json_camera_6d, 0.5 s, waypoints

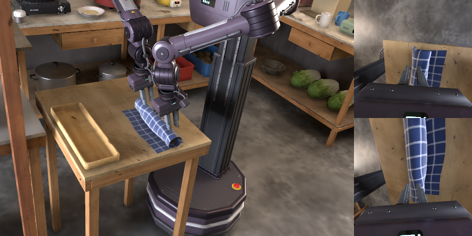R -108 -67 1396, 8 77 64, -85 39 -36, 18. L -15 23 1290, 8 77 64, -85 39 -36, 18. Camera 774, 12 -84 -54
{"right": {"position": [-0.108, -0.067, 1.396], "rotation": [0.523, 0.511, -0.682, -0.849, 0.387, -0.361], "gripper": 0.018}, "left": {"position": [-0.015, 0.023, 1.290], "rotation": [0.523, 0.515, -0.679, -0.849, 0.387, -0.361], "gripper": 0.018}}

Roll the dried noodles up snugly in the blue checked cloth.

{"right": {"position": [-0.103, -0.064, 1.402], "rotation": [0.524, 0.512, -0.681, -0.848, 0.389, -0.360], "gripper": 0.018}, "left": {"position": [-0.016, 0.023, 1.290], "rotation": [0.522, 0.516, -0.679, -0.849, 0.387, -0.359], "gripper": 0.018}}
